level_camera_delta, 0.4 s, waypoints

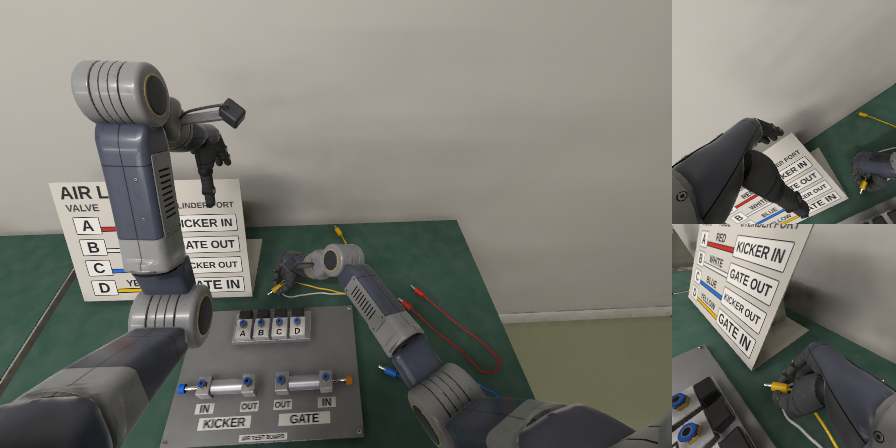R -147 670 400, -46 85 -26, -49 0 87, 3, tips 15 33 124, 16 58 126, 7 44 69, -10 41 61, -21 40 56. L -218 352 436, 0 100 0, 5 0 -100, 96, tips 15 12 123, 21 -106 124, 4 -106 125, -13 -107 122, -28 -104 102. Base. Camera 695, 0 74 68, 100 0 0

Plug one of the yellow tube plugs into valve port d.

R501473499501500500497t500505499i501495498m500500500r500500500l500499500 L500500500500500500500 B500500500
